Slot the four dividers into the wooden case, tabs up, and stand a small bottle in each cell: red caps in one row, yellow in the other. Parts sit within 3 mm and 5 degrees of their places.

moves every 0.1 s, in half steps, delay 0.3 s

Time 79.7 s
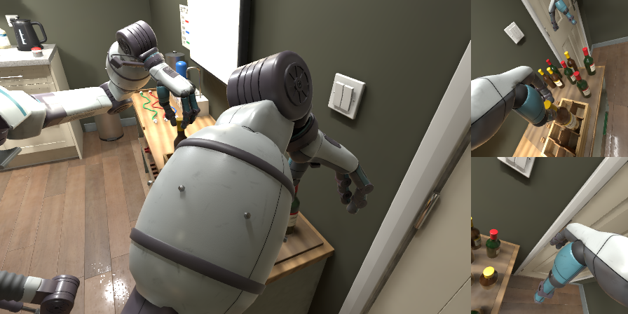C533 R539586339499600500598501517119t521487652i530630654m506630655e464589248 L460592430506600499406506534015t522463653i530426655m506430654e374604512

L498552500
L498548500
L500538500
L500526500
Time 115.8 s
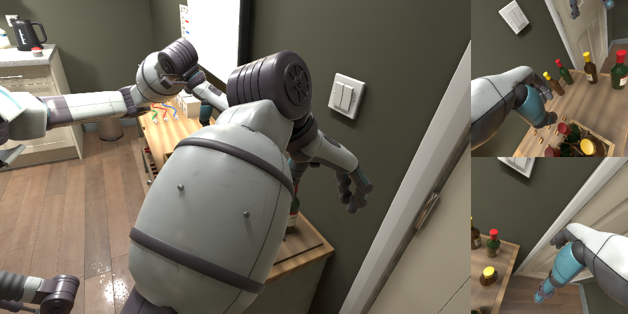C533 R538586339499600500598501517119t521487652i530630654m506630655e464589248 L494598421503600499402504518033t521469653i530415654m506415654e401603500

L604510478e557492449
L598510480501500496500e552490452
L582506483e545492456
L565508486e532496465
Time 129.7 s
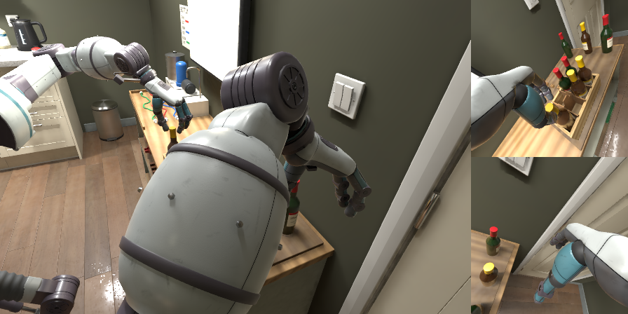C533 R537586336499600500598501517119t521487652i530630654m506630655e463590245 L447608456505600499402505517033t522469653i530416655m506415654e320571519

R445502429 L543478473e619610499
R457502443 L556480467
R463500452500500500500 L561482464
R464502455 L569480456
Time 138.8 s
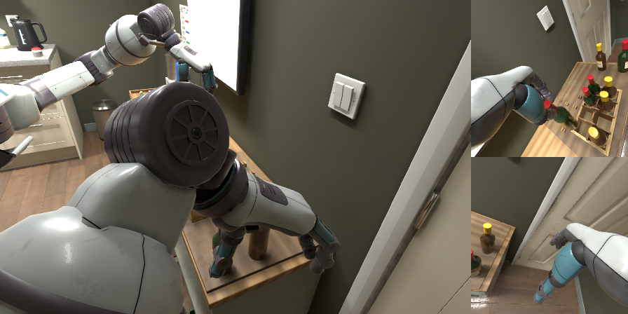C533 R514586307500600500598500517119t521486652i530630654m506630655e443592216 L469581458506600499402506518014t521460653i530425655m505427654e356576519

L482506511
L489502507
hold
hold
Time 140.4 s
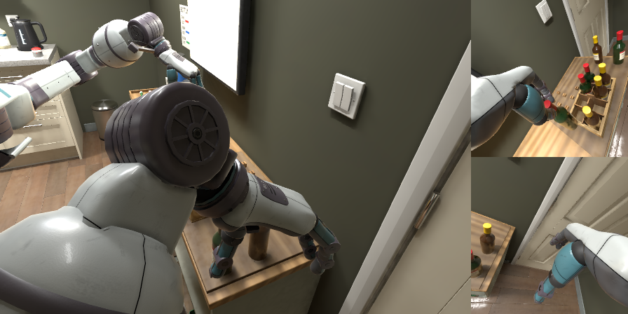C533 R514586307500600500599500517119t521486652i530630654m506630655e443592216 L460588463505600498402506518014t521460653i530425655m505427654e338577521

L500540500
L500556498
L502568500
L502564501i500505498m501506499
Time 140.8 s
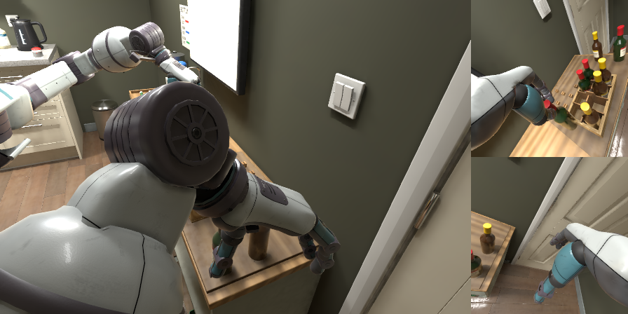C533 R514586307500600500598500517119t521486652i530630654m506630655e443592216 L460594463506600498402506518014t521460653i530425655m505427653e336578521

L502554501t499490497i500501500m501508498
L502540500t499493498i500499500m501505498
L500522500t500497500i500501500m500501500
Lt499508503i500496502m500498502
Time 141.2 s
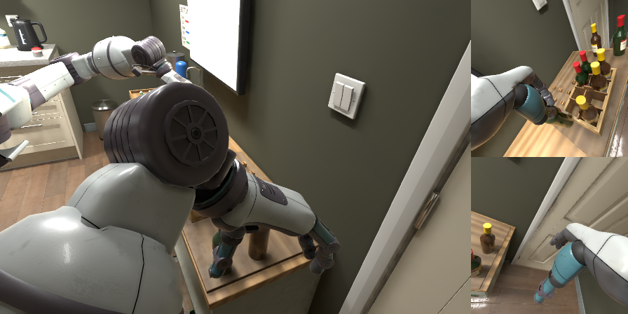C533 R514586307500600500599500517119t521486652i530630654m506630655e443592216 L460607463505600498402506518000t522451650i530434652m506430653e332579520

L500496500t499505503i500499502m500501502
Lt500501502i500500501m500503501
Lt500496500i500504500m500505500
Lt500495500i500504500m500505500
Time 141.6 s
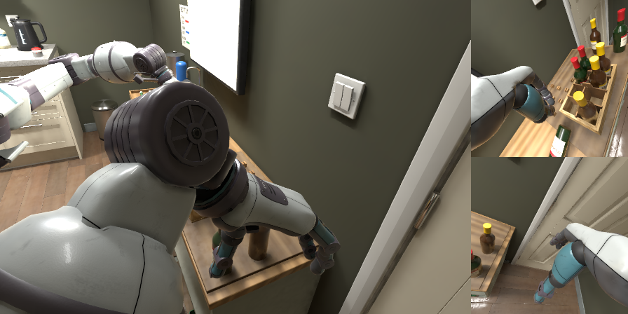C533 R514586307500600500599500517119t521486652i530630654m506630655e443592216 L460609463505600498402506518003t521453652i530431654m506430654e331579520

Lt500495500m500503500
Lt500497499i500502499
Lt501491497i500506498m500503499
Lt501489496i500508497m500503498
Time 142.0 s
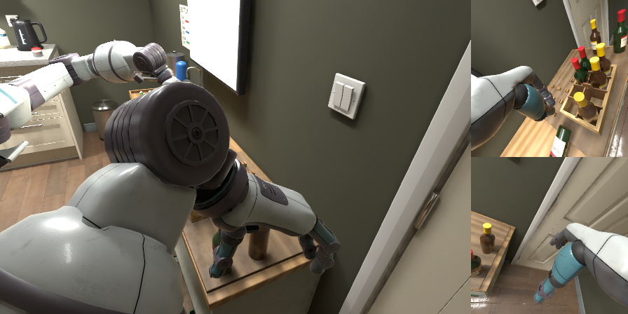C533 R514586307500600500599500517119t521486652i530630654m506630655e443592216 L460609463506600498402506518000t521451653i530434655m506435655e331579520

L497504505498498500500t501500499i500498500m500494500
L494510510492494500500t500522502i500482502m500478502
L491520521485488498500t500538502i501460502m500464502
L487530530478484495500t500536501i500470500m500473500
L483536537472480495500t500521499i500480498m500483499
L480542542468478496500m500490499
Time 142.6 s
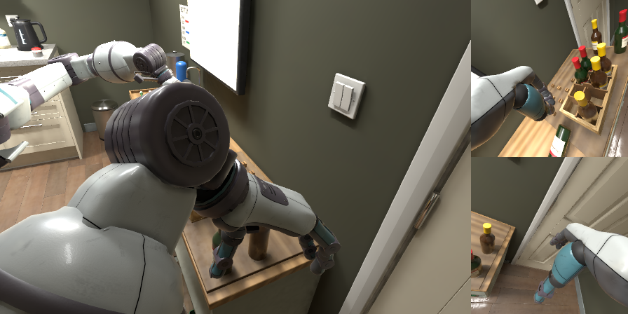C533 R514586307500600500599500517119t521486652i530630654m506630655e443592216 L459610464505600496401506516003t521453653i530430655m506429654e330579520

L480544542468478496500
L480544542468476496500
L480544542468476496500
L480544542468476496500
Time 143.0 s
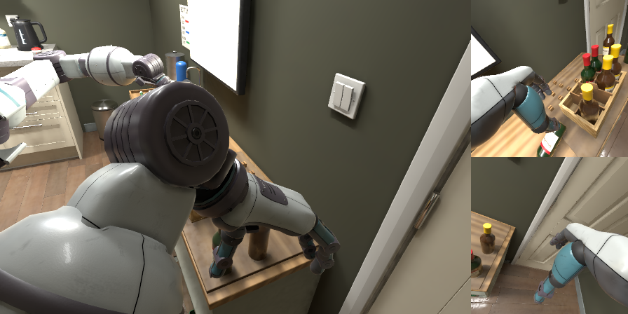C533 R514586307500600500598500517119t521486652i530630654m506630655e443592216 L456617470510597478401510501069t521488654i530397655m506399655e316576519

L479544540468476496500
L479546540468476496500e460494487
L479546540468478496500
L479546540468478496500
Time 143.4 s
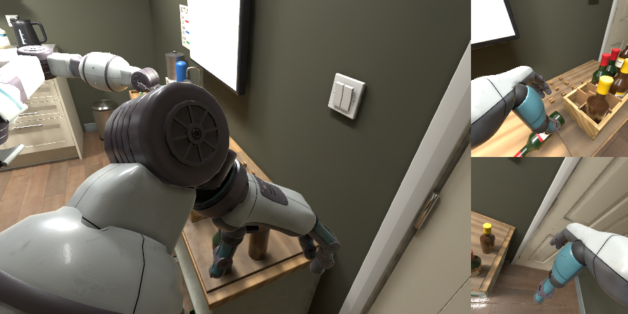C533 R514586307500600500599500517119t521486652i530630654m506630655e443592216 L452627479519588456403511478072t521488653i530396655m506395654e302570515

L479544538470478495500
L480542536472478497500
L483536529477482498500
L487528522481486497500
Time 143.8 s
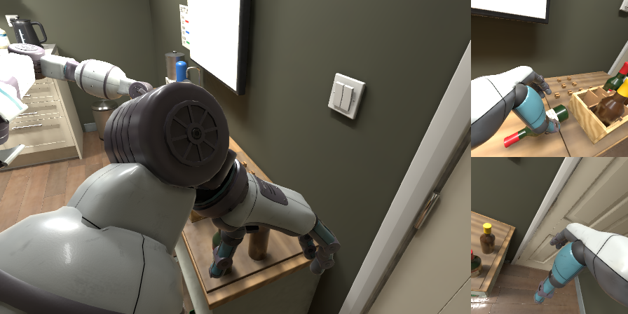C533 R514586307500600500599500517119t521486652i530630654m506630655e443592216 L448636487531575441408506460072t521488653i530396655m506395654e295571513

L493518514487492497500
L496510509494494500500
L497506505
hold
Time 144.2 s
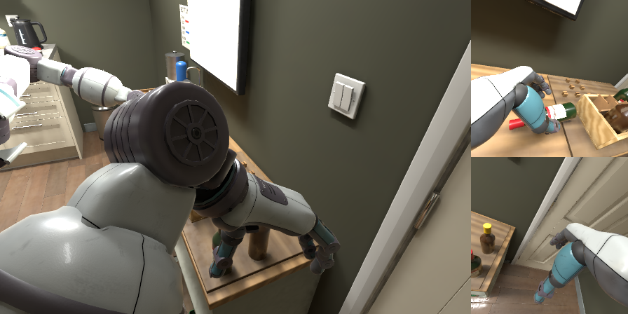C533 R514586307500600500599500517119t521486652i530630654m506630655e443592216 L445642493540564434414501449072t521488653i530396655m506395654e292574512

hold
hold
L502506493498500500500
L505512486498498500500
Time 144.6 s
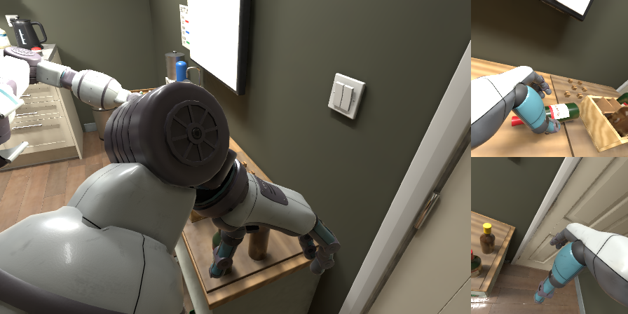C533 R514586307500600500599500517119t521486652i530630654m506630655e443592216 L444643494541563434415500447072t521488653i530396655m506395654e292574512

L509518479
L512522474500498500500
L516524473
L516526475500498500500
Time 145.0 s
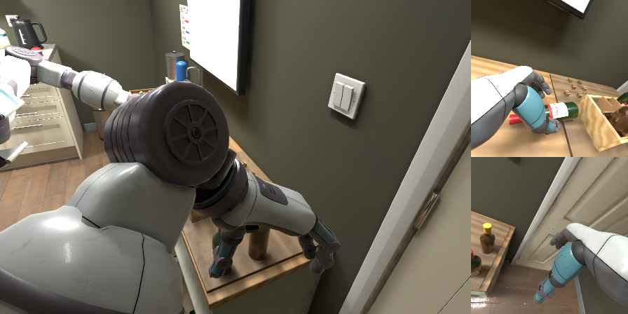C533 R514586307500600500599500517119t521486652i530630654m506630655e443592216 L445645491542562434415500447072t521488653i530396655m506395654e293574512

L515522478
L512520481
L509512485
L506510490
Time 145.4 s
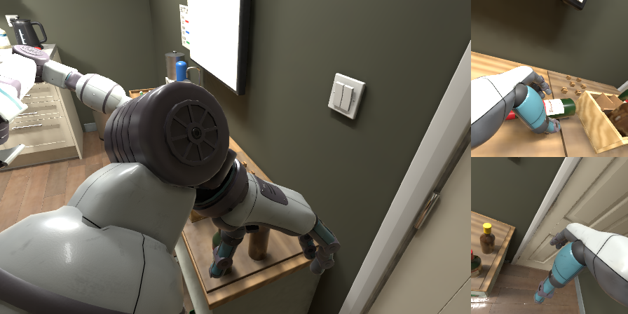C533 R514586307500600500599500517119t521486652i530630654m506630655e443592216 L448650486542562434416499446072t521488653i530396655m506395654e298573514

hold
hold
hold
hold
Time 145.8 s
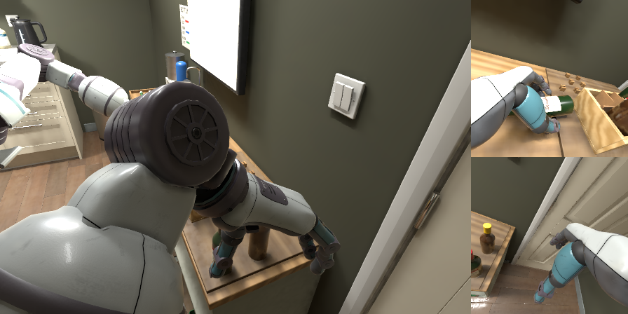C533 R514586307500600500599500517119t521486652i530630654m506630655e443592216 L450653483542562434416499446072t521488653i530396655m506395654e302572515

Lt500496500i500502500m500502500
Lt500493500i500505500m500505500
hold
Lt500495500i500505500m500505500
Lt500497500i500505500m500505500
Lt500497500i500505500m500505500
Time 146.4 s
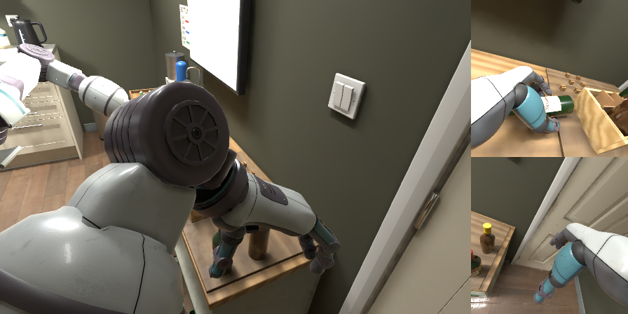C533 R514586307500600500599500517119t521486652i530630654m506630655e443592216 L450653484542562434416499446067t521485653i530398655m506397654e302572515

Lt500497500i500505500m500505500
Lt500496500i500505500m500505500
Lt500496500i500505500m500505500
Lt500496500i500501500m500505500
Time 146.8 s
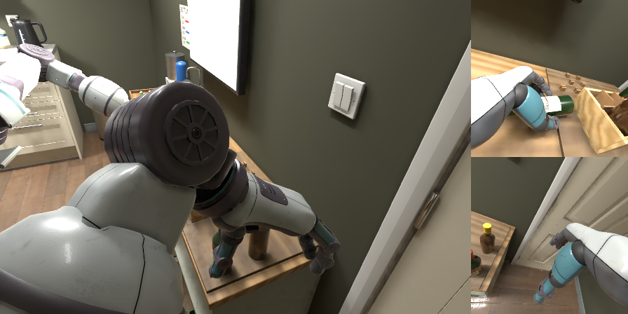C533 R514586307500600500599500517119t521486652i530630654m506630655e443592216 L450653484542562434416499446054t522480653i530405655m506404654e302572515

Lt500501500m500505500
Lt500494499i500505499m500501499
L500500498t501483497i500513498m500504499
Lt502472493i499518496m500508497
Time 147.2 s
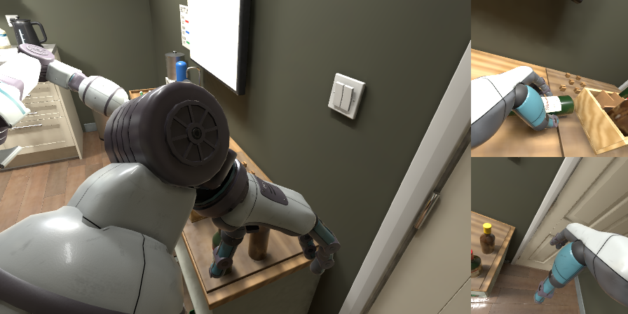C533 R514586307500600500599500517119t521486652i530630654m506630655e443592216 L450653484542562434416499446049t521478654i530408655m506410655e302572515

Lt503470492i499519495m500509497
L500498500t503470493i499521495m500511497
L500488500
L500478500
L500474500502500500500m501510497
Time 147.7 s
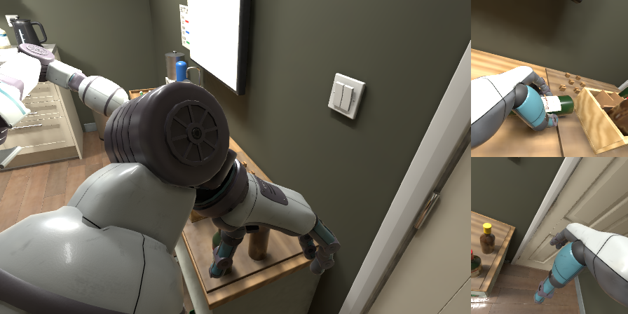C533 R514586307500600500599500517119t521486652i530630654m506630655e443592216 L450653483542562434416499446044t521475653i530410655m505410654e302572515

L500474502504502501500
L500478502509504502500
L500484500516504504500e512462499
L500486500522506505500e516456498
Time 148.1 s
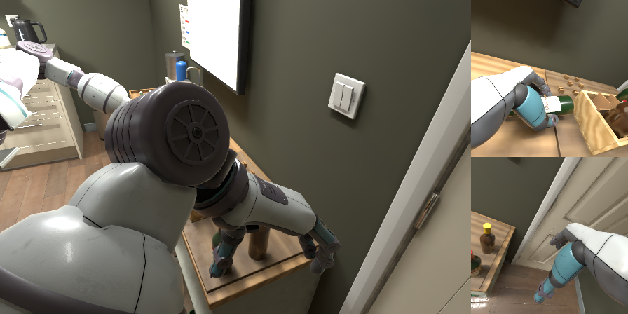C533 R514586307500600500599500517119t521486652i530630654m506630655e443592216 L450648483542563435416500446044t521475653i529410655m505411654e302568515

L500482500526508506500
L500480500529510507500
L501476504533510506500
L500480506535510508500
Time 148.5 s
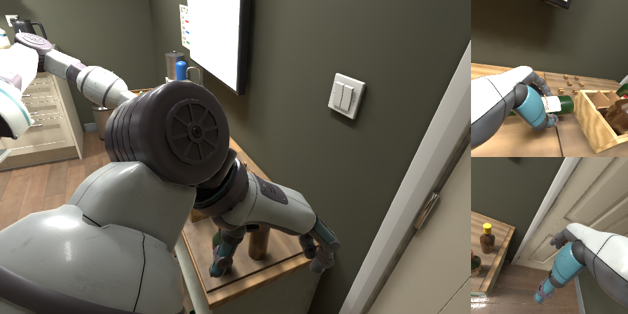C533 R514586307500600500599500517119t521486652i530630654m506630655e443592216 L450646484537573442413504450044t521475653i529410655m506411654e304560514

L498482507537512507500
L498482509537512507500
L498482509535512508500
L498486509535512508500
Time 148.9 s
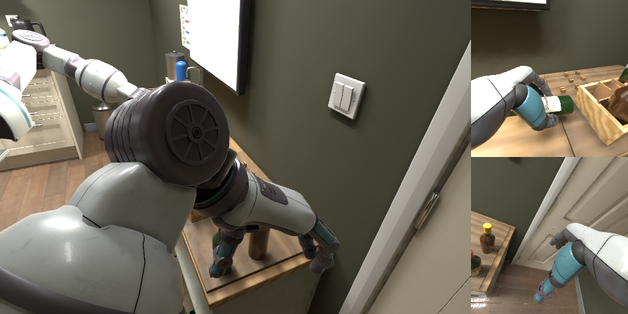C533 R514586307500600500599500517119t521486652i530630654m506630655e443592216 L450643485530585457410510458044t521475653i530410655m506411654e304559514

L498488509535512508500
L496490509535510508500
L496492509535510508500
L496494509535512508500
